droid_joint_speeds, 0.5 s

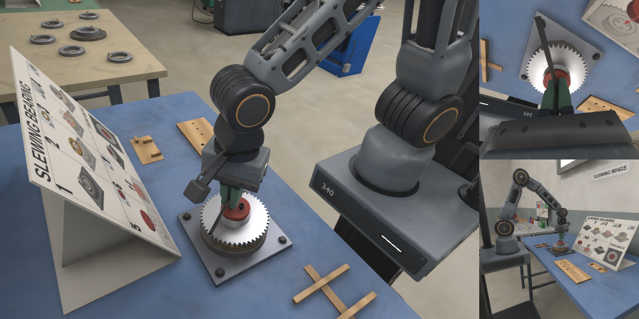R joints 10 16 118 0 46 -46, 444 -67 113, 0 0 -100, 59 -81 0, 5. Torso joints 505. Base. Camera 652 214 482, -47 -61 -63, -83 55 8

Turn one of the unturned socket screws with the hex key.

[0.00, 0.02, 0.00, 0.00, -0.02, 0.10, 1.00, 0.000, 0.000, 0.000, 0.000]
